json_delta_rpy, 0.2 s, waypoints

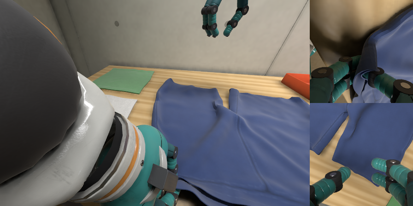R 475 -331 242, 0 0 -100, 10 99 0, 29, tips 0 -23 145, 12 22 146, -12 22 146. L 264 -89 34, 7 -46 -88, 66 -65 39, 0, tips 0 7 146, 12 -3 147, -12 -5 147. Base. Head -21 35. Camera 191 -32 260, 76 -29 -57, -36 -93 0

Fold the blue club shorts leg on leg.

{"right": {"position": {"x": -0.7, "y": -0.5, "z": 0.7}, "rotation": {"roll": 0.0, "pitch": -0.1, "yaw": 0.0}, "thumb": {"thumb_x": 0.0, "thumb_y": -0.6, "thumb_z": 0.3}, "index": {"index_x": 0.0, "index_y": -0.1, "index_z": 0.1}, "middle": {"middle_x": 0.0, "middle_y": 0.2, "middle_z": -0.1}}, "left": {"position": {"x": -9.1, "y": -16.6, "z": 0.6}, "rotation": {"roll": 0.0, "pitch": 0.1, "yaw": 1.1}, "thumb": {"thumb_x": 0.0, "thumb_y": -31.9, "thumb_z": -21.7}, "index": {"index_x": 0.0, "index_y": 26.1, "index_z": -16.1}, "middle": {"middle_x": 0.0, "middle_y": 24.6, "middle_z": -14.9}}, "base": {"forward": 6.2, "left": 9.2, "turn_left": 1.2}, "head": {"pan": 0.2, "tilt": 0.0}}
